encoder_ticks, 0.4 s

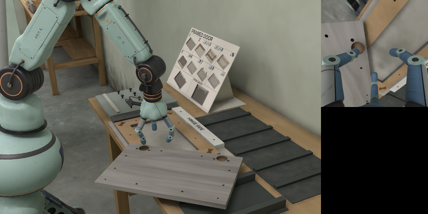R joints 36 24 114 20 39 -63, 354 -227 55, 5 13 -99, 98 19 7, 79, tips 0 -48 147, 41 24 146, -41 24 147. Torso joints 255. Base. Camera -71 -1340 699, 34 84 -41, 92 -40 -5
2453,2316,3348,2281,2490,1332,79,0,-48,147,41,24,146,-41,24,147,255,0,0,2048

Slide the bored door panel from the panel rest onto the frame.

2454,2318,3346,2288,2489,1341,80,0,-48,146,41,24,146,-41,24,146,255,0,0,2048
